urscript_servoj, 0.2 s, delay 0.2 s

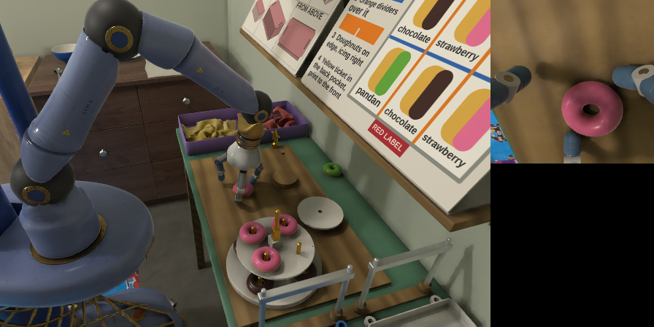R joints -18 30 11 104 5 54 46, 420 221 29, -20 8 -98, 91 -36 -21, 80, tips 0 -48 146, 41 24 146, -42 24 146. Torso joints 416. Base. Camera 515 -483 619, -8 80 -59, 99 10 0
servoj([-0.3102, 0.5196, 0.1866, 1.8200, 0.0841, 0.9505, 0.8079])
rq_move(112)
set_thumb([0.000, -0.048, 0.146])
set_index([0.041, 0.024, 0.146])
set_middle([-0.042, 0.024, 0.146])
set_torso([0.416])
set_base([0.000, 0.000, 0.0000])

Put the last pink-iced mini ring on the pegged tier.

servoj([-0.3105, 0.5194, 0.1866, 1.8211, 0.0841, 0.9492, 0.8086])
rq_move(138)
set_thumb([0.000, -0.047, 0.146])
set_index([0.031, 0.018, 0.146])
set_middle([-0.033, 0.018, 0.146])
